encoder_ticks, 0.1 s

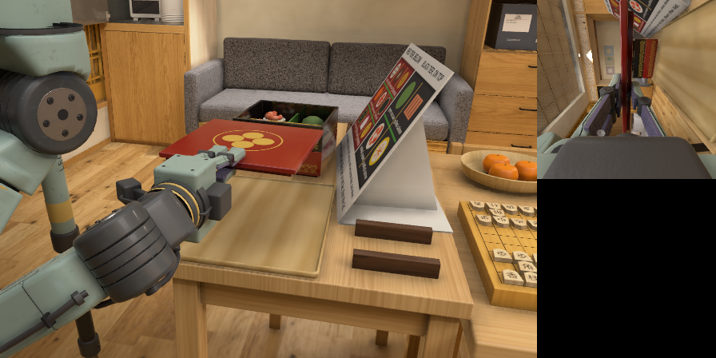R joints 115 46 -87 139 140 -76 35, 474 32 910, 8 100 0, 0 0 -100, 13. Torso joints 558. Base. Camera 658 -559 1133, -19 91 -37, 98 21 2
3362,2570,1061,3626,3639,1184,2441,13,558,0,0,2048

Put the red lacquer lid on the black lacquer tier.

3364,2567,1058,3626,3640,1185,2440,0,558,0,22,2048
